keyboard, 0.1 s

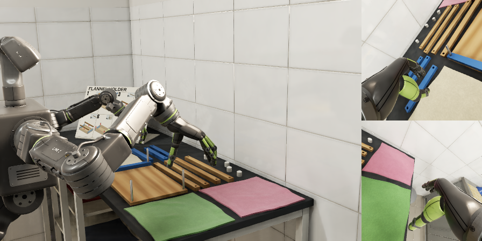R 17 356 1095, 0 100 0, 99 0 16, 96, tips 15 -12 123, 21 106 124, 4 106 125, -13 107 122, -28 104 102. L -216 460 1728, 0 100 -1, -100 0 -4, 33, tips 16 -23 124, 24 -71 126, 6 -71 125, -10 -40 66, -21 -39 59. Base. Camera 549, -1 21 98, 100 3 0

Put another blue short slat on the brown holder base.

L> d2 f3 w8 q4
